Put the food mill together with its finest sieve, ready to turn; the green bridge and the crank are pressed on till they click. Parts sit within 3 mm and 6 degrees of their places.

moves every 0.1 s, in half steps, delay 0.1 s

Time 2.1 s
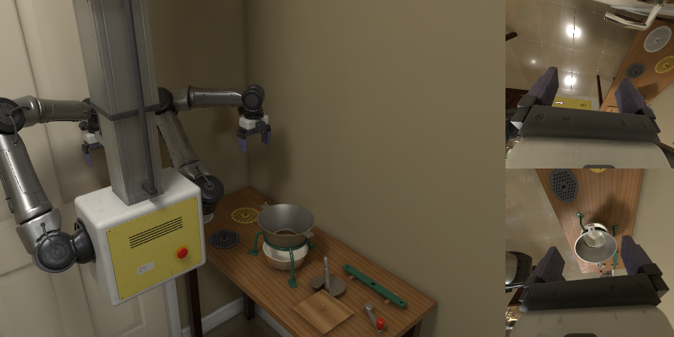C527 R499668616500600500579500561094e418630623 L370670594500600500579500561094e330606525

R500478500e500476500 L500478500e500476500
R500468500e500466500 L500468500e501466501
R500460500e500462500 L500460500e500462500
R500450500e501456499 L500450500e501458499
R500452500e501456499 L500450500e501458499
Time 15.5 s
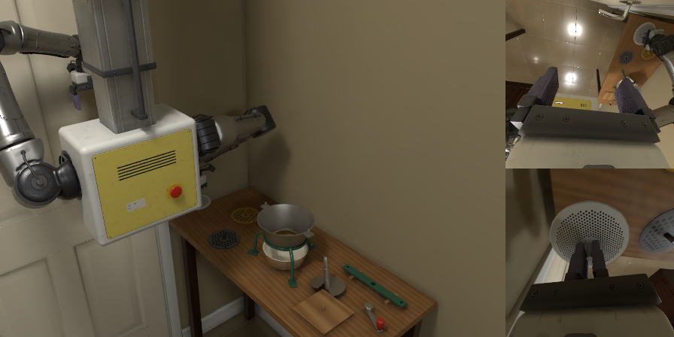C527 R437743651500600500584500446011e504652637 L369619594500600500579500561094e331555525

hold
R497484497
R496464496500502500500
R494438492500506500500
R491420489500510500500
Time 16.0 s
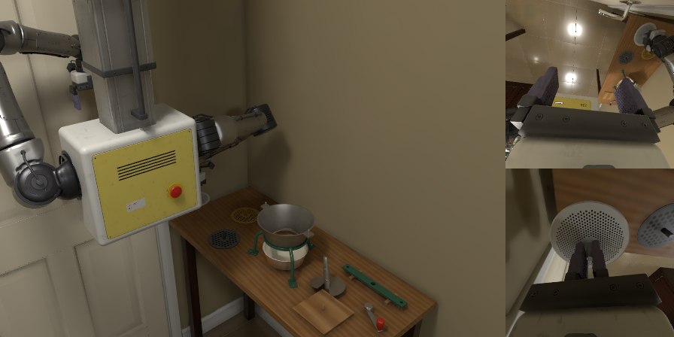C527 R436738650500600500584500445011e505651637 L370619594500600500579500561094e331555525

R490408488500510500500
R491404486497510500500
R491414489497510500500
R493432490500508500500
R494452492
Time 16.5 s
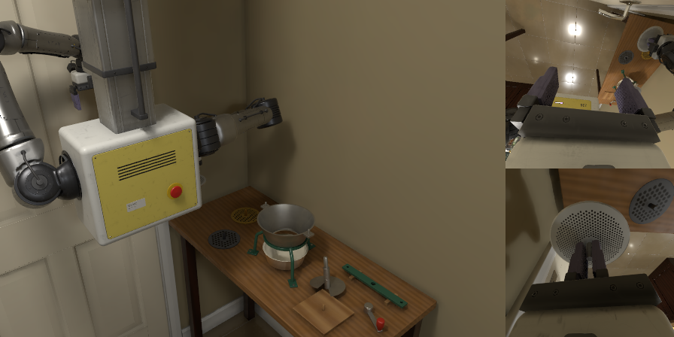C527 R434714646500600499578500438011e510643635 L370619594500600500579500561094e331555525

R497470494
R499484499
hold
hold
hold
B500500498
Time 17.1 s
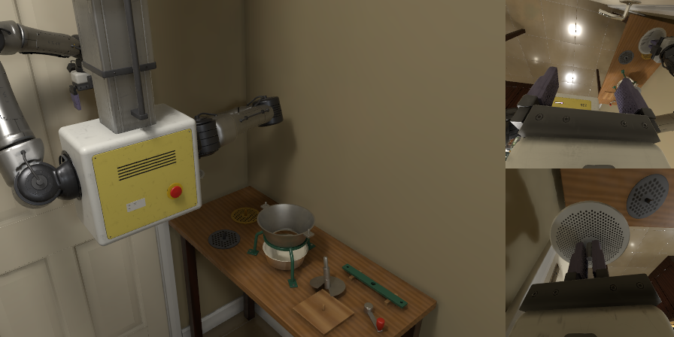C527 R433708645500600500578500437011e512641634 L370619594500600500579500561094e331555525

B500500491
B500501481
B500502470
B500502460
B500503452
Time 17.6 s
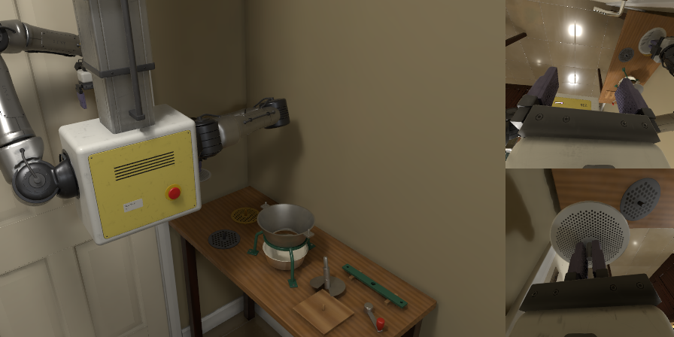C527 R442708644500600500573500432011e517641629 L375619597500600500583500556094e331555529

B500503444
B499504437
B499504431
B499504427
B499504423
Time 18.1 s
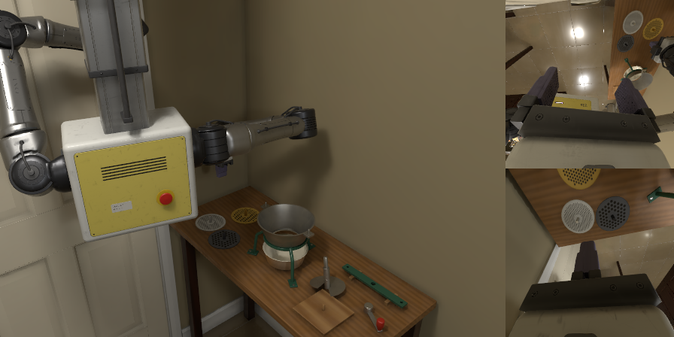C527 R470708634500600500555500417000e539641603 L394619604500600500594500535094e335555547

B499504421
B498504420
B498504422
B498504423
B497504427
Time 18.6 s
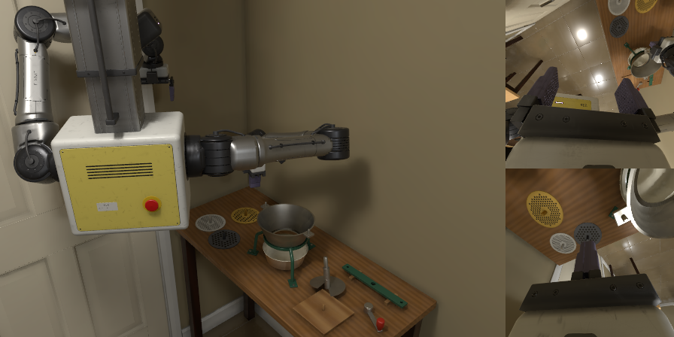C527 R502708611500600500528500404000e559641562 L420619605500600500600500506094e347555568

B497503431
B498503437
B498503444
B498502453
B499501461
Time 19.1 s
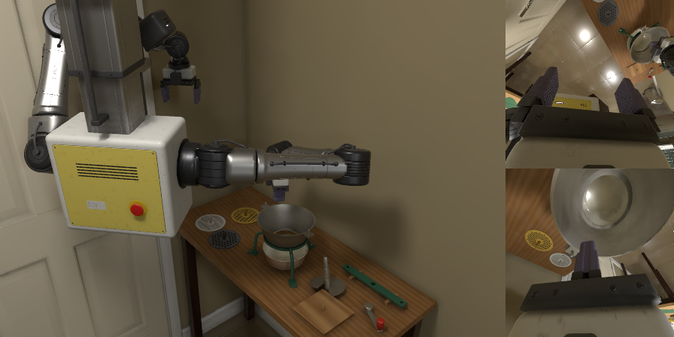C527 R522708586500600500504500400000e565641523 L441619600500600500598500482094e362555582

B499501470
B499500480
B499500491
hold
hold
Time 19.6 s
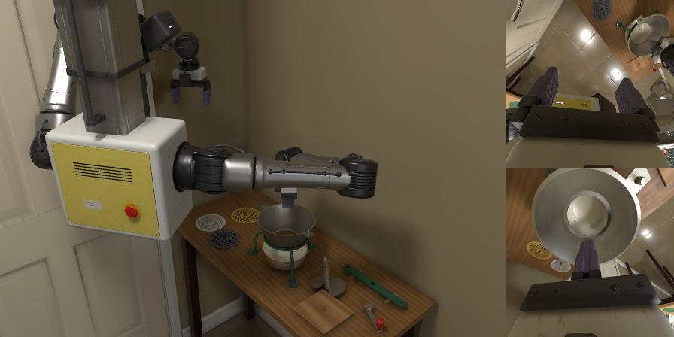C527 R527708576500600500496500400000e566641507 L448619597500600500596500474094e369555586

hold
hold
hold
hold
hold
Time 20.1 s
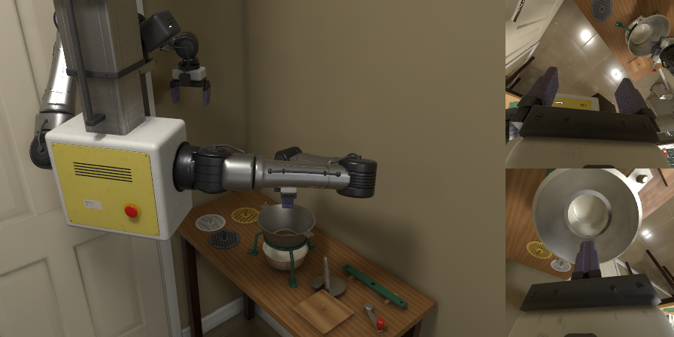C527 R527708577500600500496500400000e566641508 L448619597500600500597500474094e369555586

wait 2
R488500510500500500540
R474500522500500500540
R454502539500500500540
R440506551500500500540
R426508560500500500536
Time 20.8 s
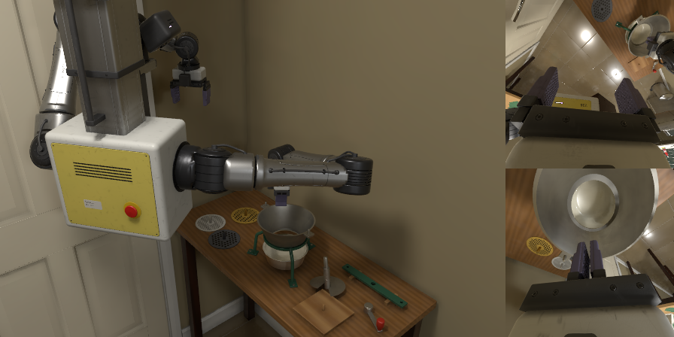C527 R520708583500600500496500400011e565643515 L448619597500600500597500474094e369555586

R421508566
R420510567
R420514567e457522597
R420518567e451518595
R420518567e444522590
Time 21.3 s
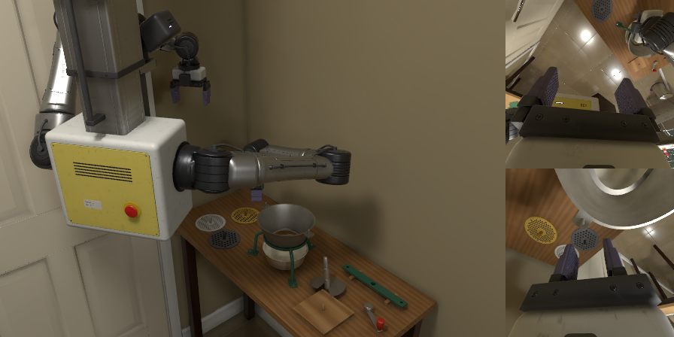C527 R499712601500600500496500400042e556650541 L448619597500600500597500474094e369555586

R421522566e440526584
R422528564e435524579
R422532564
R422534564
R425540561
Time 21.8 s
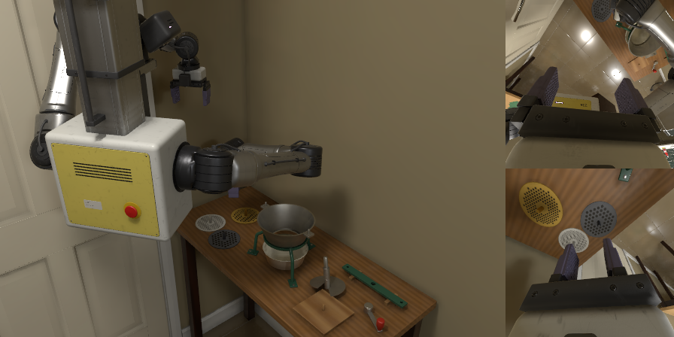C527 R477719619500600500496500400042e539657564 L448619597500600500597500474094e369555586

R429548560
R433558555
R438566554
R446576545
R457582536
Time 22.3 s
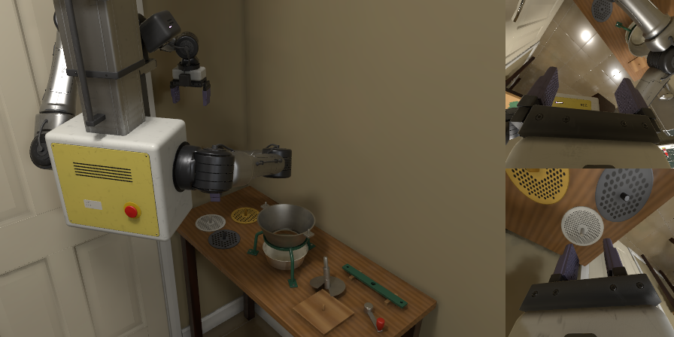C527 R459734635500600500496500400042e517666578 L448619597500600500597500474094e369555586

R472582523
R485574513
R494558506
R500542503
R503524500
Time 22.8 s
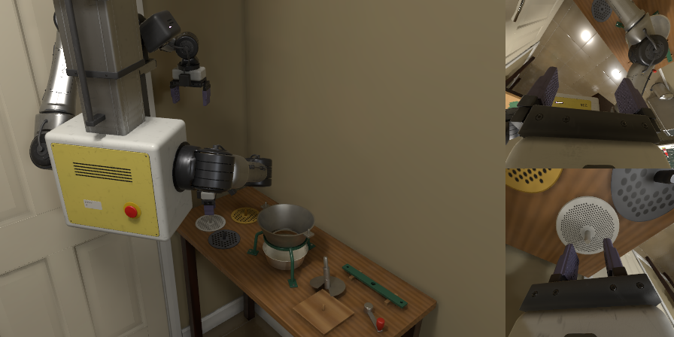C527 R453753640500600500496500400042e501676581 L448619597500600500597500474094e369555586

R501510499
R501502501500502500500
hold
hold
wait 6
R499508501
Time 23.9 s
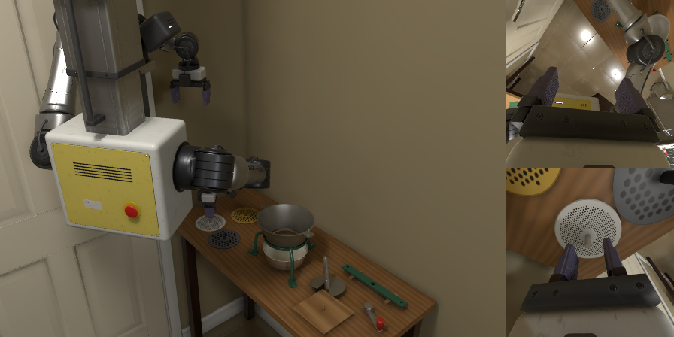C527 R453755640500600500496500400042e500677581 L448619597500600500597500474094e369555586

R496518504
R493528504
R494532503501498499482
R499526501
R501518501500500500500
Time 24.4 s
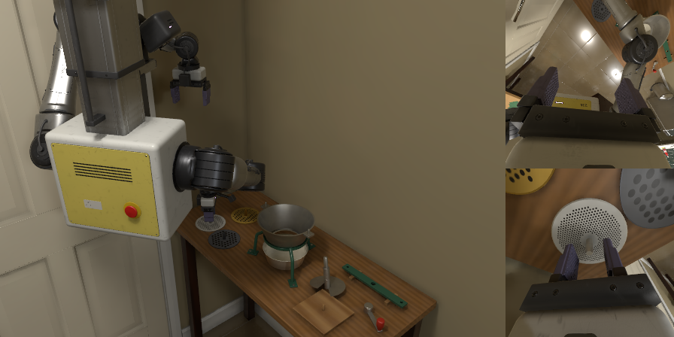C527 R452761641500600500496500400042e495680581 L448619597500600500597500474094e369555586

R500510500
hold
hold
R500500500500500500475
hold
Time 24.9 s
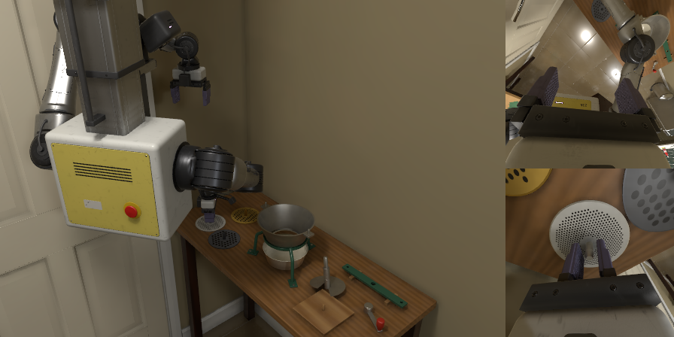C527 R452763641500600500496500400021e494681580 L448619597500600500597500474094e369555586

hold
hold
hold
hold
R500486500
R501470499
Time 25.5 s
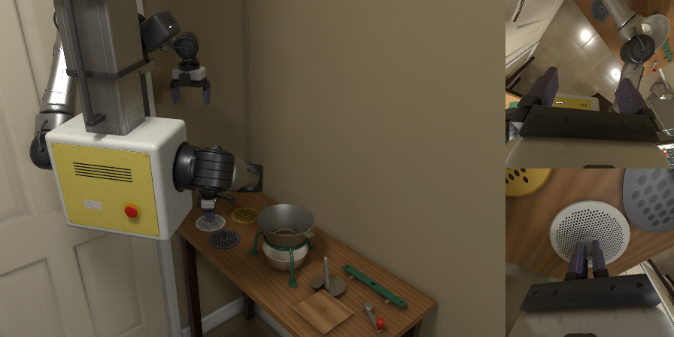C527 R452763641500600500496500400011e494681580 L448619597500600500597500474094e369555586

R510450496
R520436488
R532434475
R539442468
R536456471
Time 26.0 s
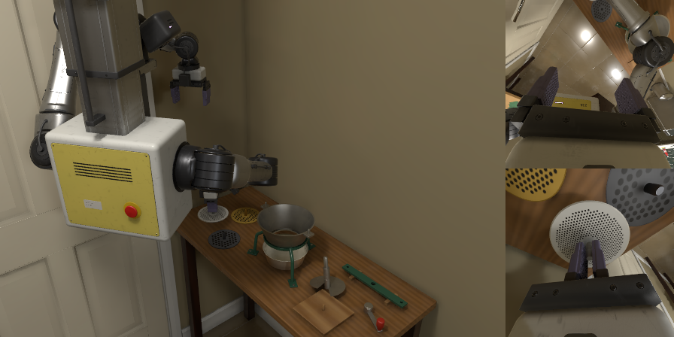C527 R457748637500600501496501400011e506674580 L448619597500600500597500474094e369555586

R526470478
R514486488
R504496496
hold
hold
R503482500
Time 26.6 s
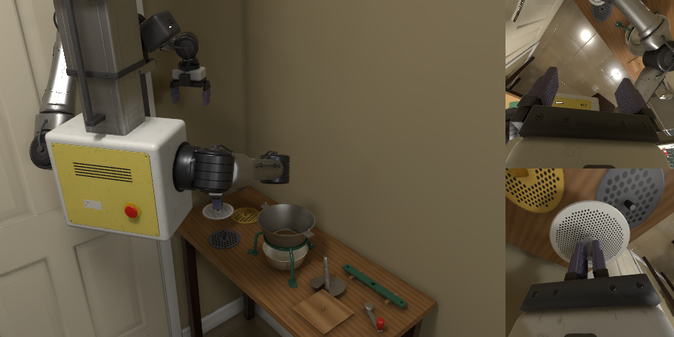C527 R461743633500600500496500400011e515671577 L448619597500600500597500474094e369555586

R504462498
R513436493
R521420484
R536412471
R547414459
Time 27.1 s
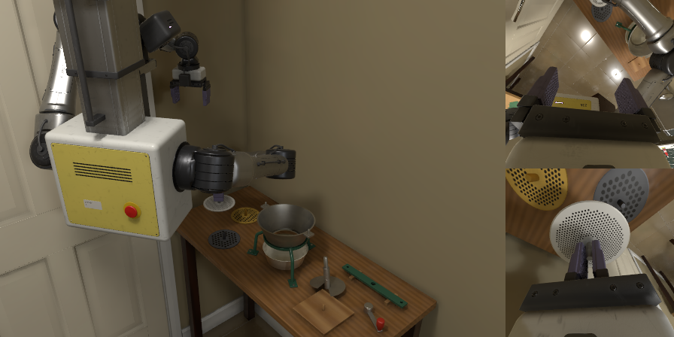C527 R464730631500600501496501400011e521664576 L448619597500600500597500474094e369555586

R560420449
R567430445
R574440440
R578448436499500499500
R580456433
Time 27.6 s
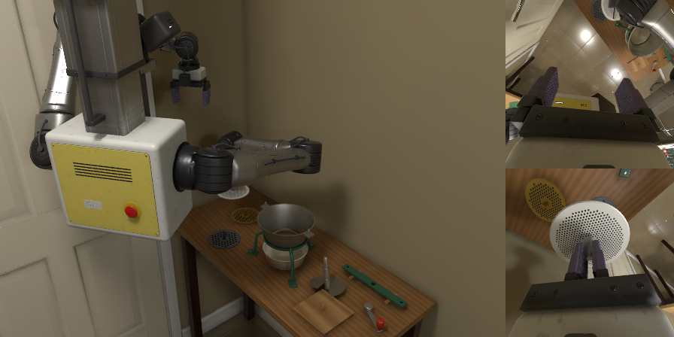C527 R480710617500600501496501400011e541653564 L448619597500600500597500474094e369555586

R582464432
R583470430
R585476429
R587484429
R586492430e540474394
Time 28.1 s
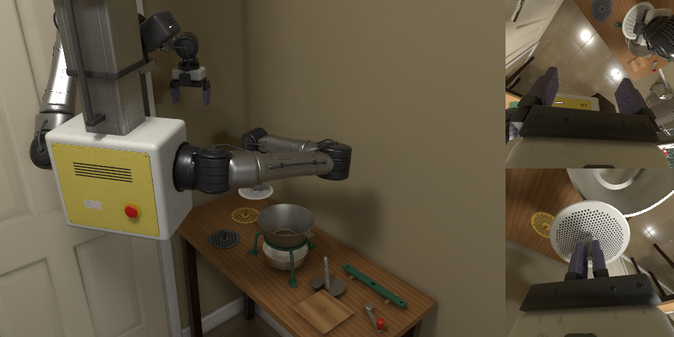C527 R502700598500600500496500400011e558646539 L448619597500600500597500474094e369555586

R583502430e533474393
R580510433
R567526445
R548536458
R528540477
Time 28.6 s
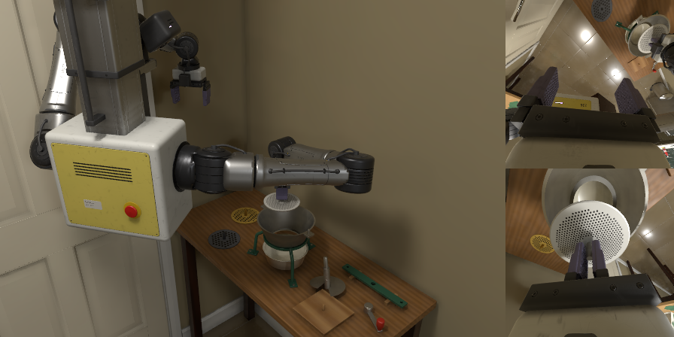C527 R523702580500600500496500400011e565641512 L448620597500600500597500474094e369555586

R511536491
R501522501
R499508501
R500502500
hold
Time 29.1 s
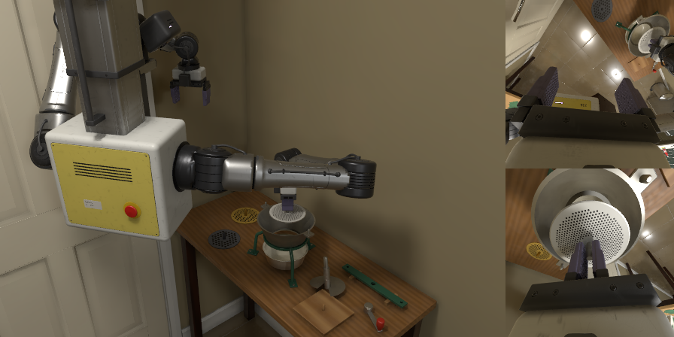C527 R527710577500600500496500400011e565642508 L448619597500600500597500474094e369555586

hold
hold
R499516501
R497536503
R496558504
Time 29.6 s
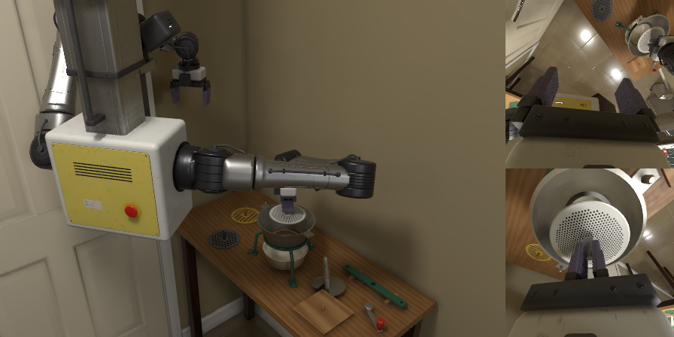C527 R527713577500600500496500400011e565643509 L448619597500600500597500474094e369555586

R494572506
R496578504
R499576501501500501500
R500560500
R501542499
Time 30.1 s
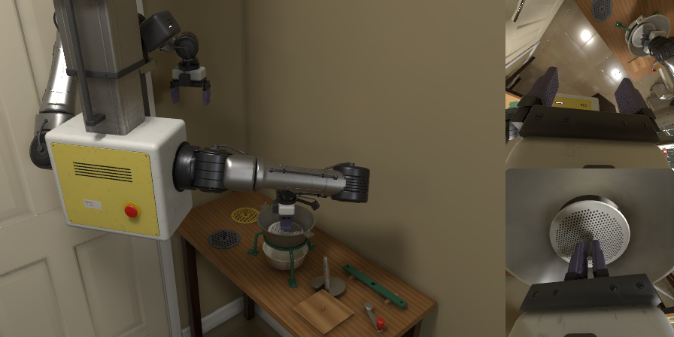C527 R526732578500600500496500400011e564650514 L448619597500600500597500474094e369555586

R500526500e497504511
R501516501
R501508501
hold
hold
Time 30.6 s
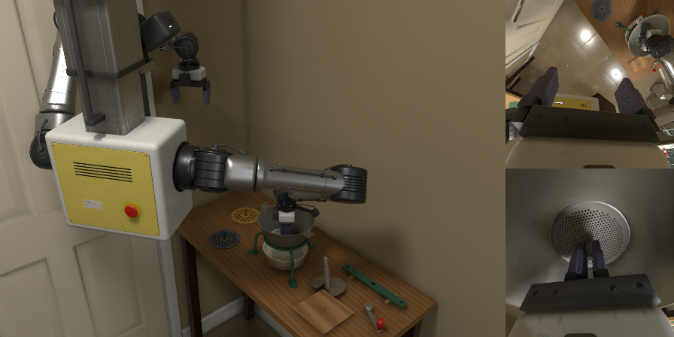C527 R526738578500600500496500400011e563653516 L448619597500600500597500474094e369555586

hold
R500500500500500500516
hold
hold
hold
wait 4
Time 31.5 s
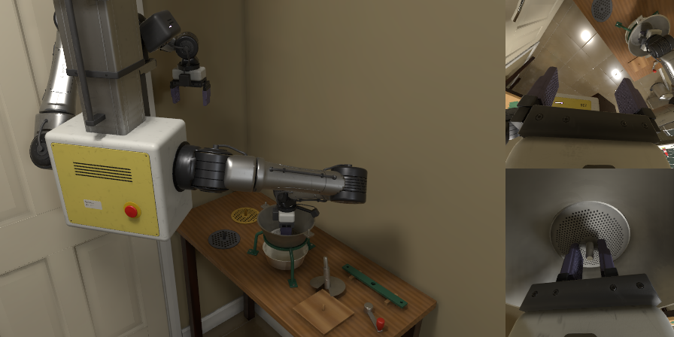C527 R526738578500600500496500400027e563653516 L448619597500600500597500474094e369555586

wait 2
R500484500500500500519
R500466500
R501444499
R506428494500502500500
R515420484500510503500
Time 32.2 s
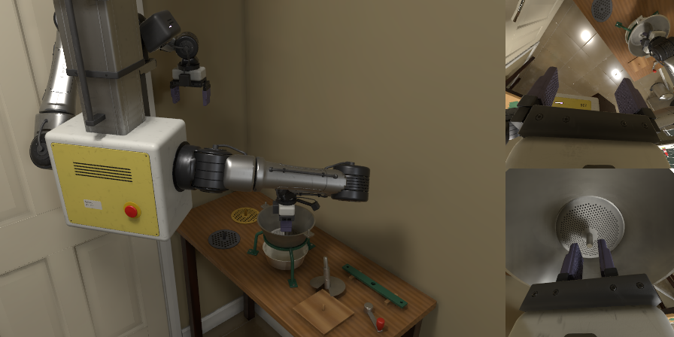C527 R526729578500600500496500400030e564650514 L448619597500600500597500474094e369555586

R523422473503518506500
R530438462504526507500
R534454458503532508500
R539468457504534510500
R541476454504534510500
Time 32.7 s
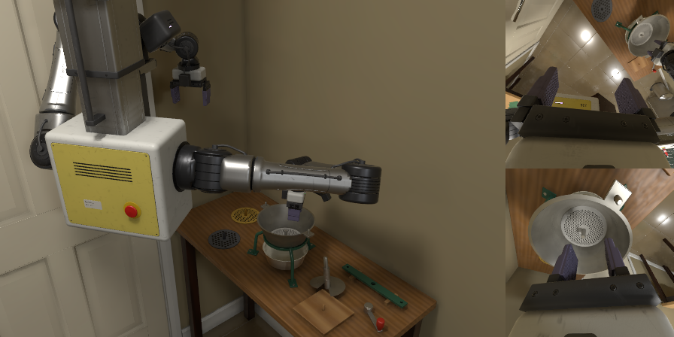C527 R534712569495600504474503404046e566640498 L448619597500600500597500474094e369555586

R544484451504534510500
R544490451504532510500
R545498449506532508500
R547504451506534508500
R546514452504534510500
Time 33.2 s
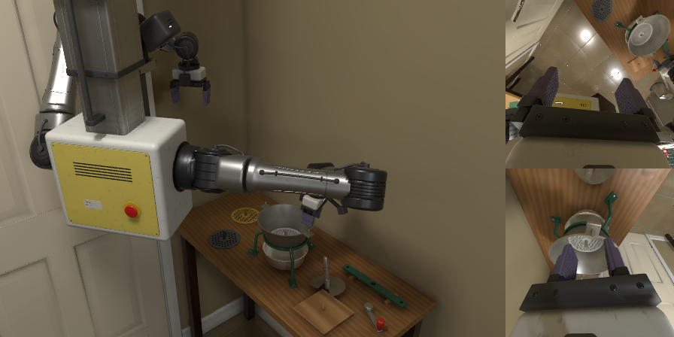C527 R546709556489599512445504417046e563632477 L448619597500600500597500474094e369555586

R544522454504534510500e483486451
R541532457506534508500
R539540462506534508500
R530550471504532510500
R524558481506530508500
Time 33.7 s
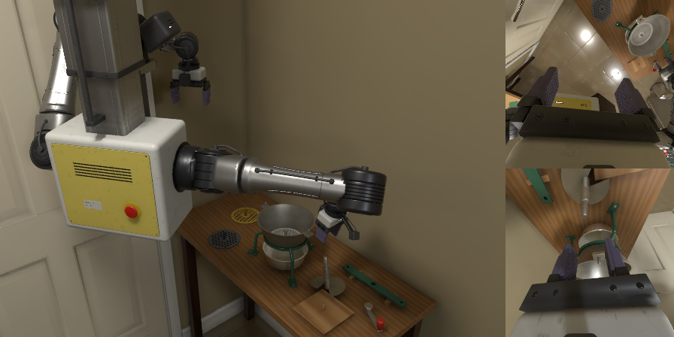C527 R557717544485596522421501439046e558628466 L448619597500600500597500474094e369555586

R513562493504526507500
R504562501503520506500
R499552507
R497538509500502500500
R497522506
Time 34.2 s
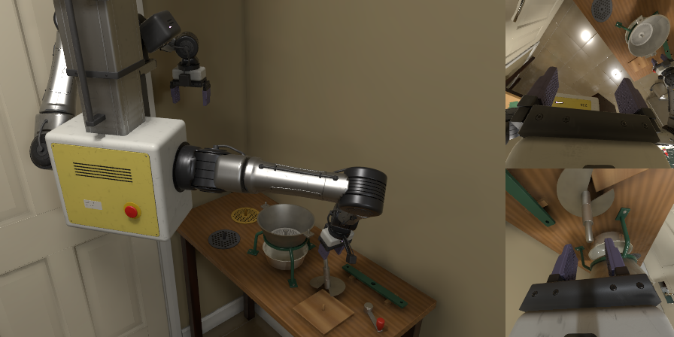C527 R559732543484595527411499454046e561631471 L448619597500600500597500474094e369555586

hold
R500502500
hold
hold
hold
R496512507499500499500
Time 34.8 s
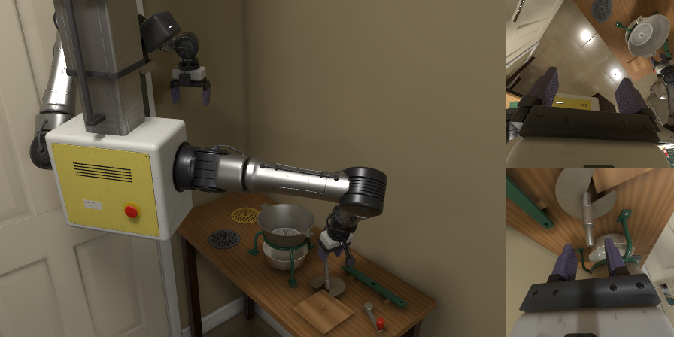C527 R559735544485595527411499454046e562633474 L448619597500600500597500474094e369555586

R492526514
R491540519496500499500
R492546517496500499480
R493538513
R496528507
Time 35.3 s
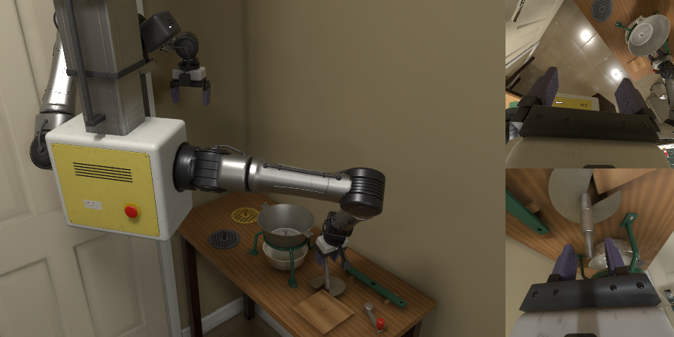C527 R557743548485596525411498454046e564637481 L448619597500600500597500474094e369555586

R499514501
hold
hold
R500500500500500500474
R500500500
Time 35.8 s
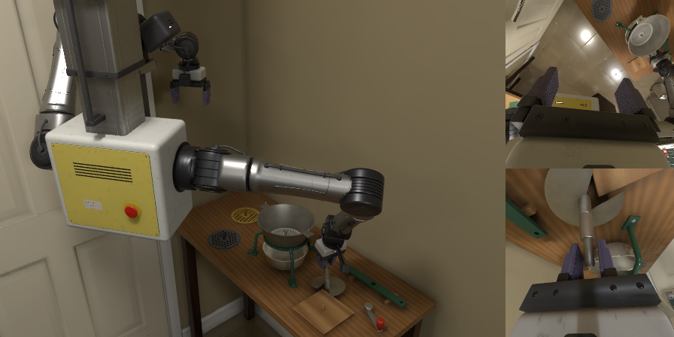C527 R557746548486596525411499454022e564639484 L448619597500600500597500474094e369555586

hold
hold
hold
hold
R504482496
R507462493
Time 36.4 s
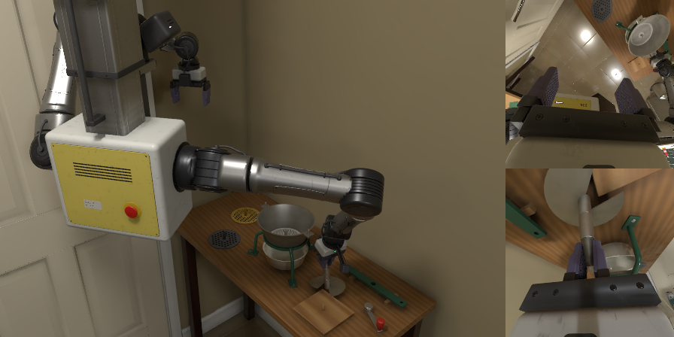C527 R557746548485596525411498454014e564639484 L448619597500600500597500474094e369555586

R512436490
R515418487
R514426488
R510446490e488482458
R504470496e492496476
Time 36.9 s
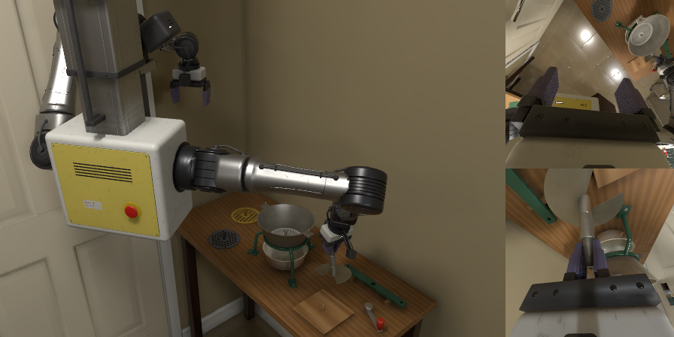C527 R560728545486596525411499454014e561631473 L448619597500600500597500474094e369555586

hold
hold
R501500501
hold
hold
R500482500
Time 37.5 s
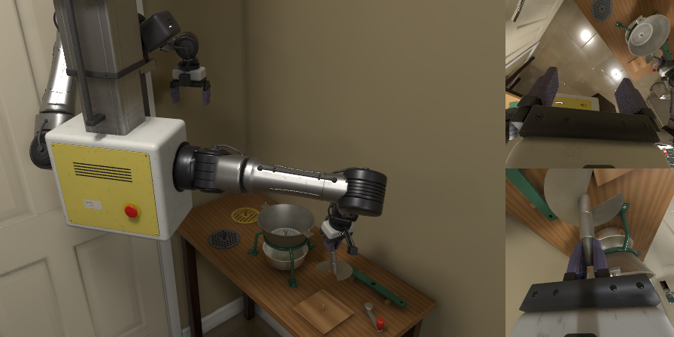C527 R560726545485596525411498454014e560631470 L448619597500600500597500474094e369555586

R500462500
R501438499
R501418501
R500402500
R499396501e479490458
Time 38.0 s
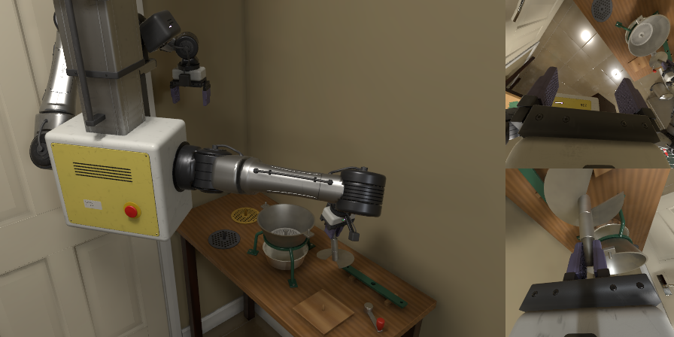C527 R560711545486596525411499454014e557627464 L448619597500600500597500474094e369555586

R496400504500500500500
R488412513
R471430530500498500500
R453444549501494501500
R441464559506484506500
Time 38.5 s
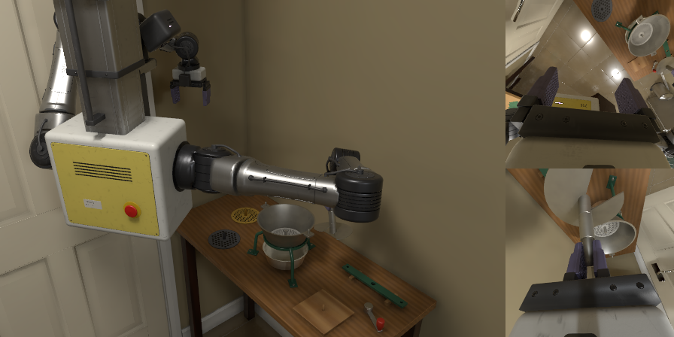C527 R556687549486596525412499453014e554625458 L448620597500600500597500474094e369555586

R435480562510472510500
R432492565513466510500
R432500565513466510500
R434508564512466511500
R435514560512468511500
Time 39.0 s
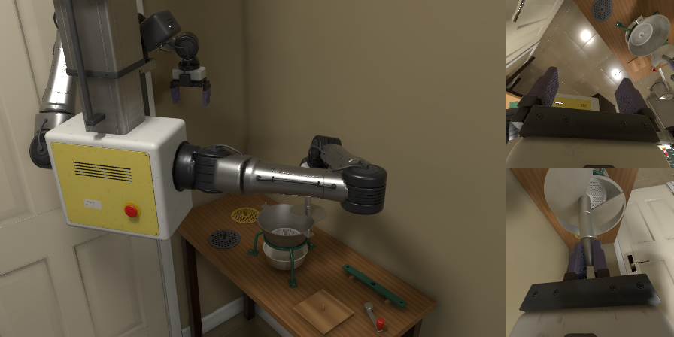C527 R538684567471591528428498431014e561629472 L448619597500600500597500474094e369555586

R441524557512470508500
R449534548510474507500
R464546532506482506500
R479554519503492503500
R492550509
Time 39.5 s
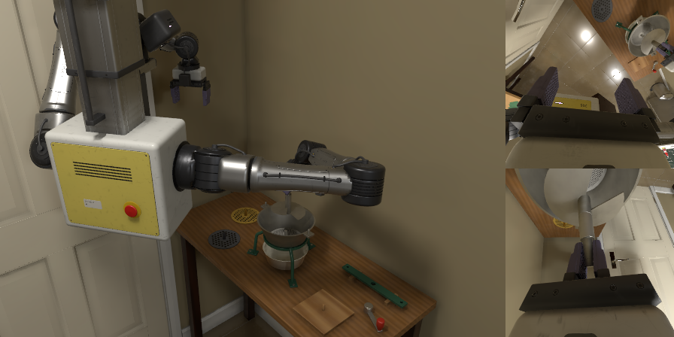C527 R524693579458587527446500416014e565635489 L448619597500600500597500474094e369555586

R499540501
R501522499500500500500
R503508500
hold
hold
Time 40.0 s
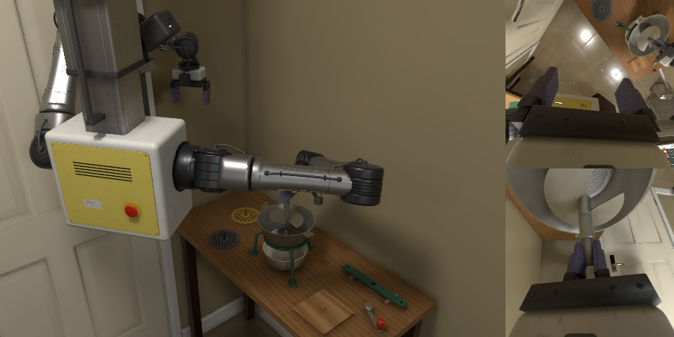C527 R524701580458587527446500416014e565638492 L448619597500600500597500474094e369555586

hold
R500514500
R500528500
R500538500
R500540500
R500534500
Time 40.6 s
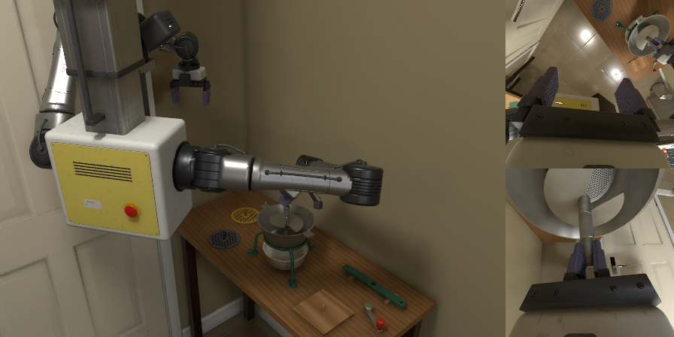C527 R524706580458587527446500416014e565639494 L448619597500600500597500474094e369555586

R500524500
R501520499
R500520500
R500520500
R500518500
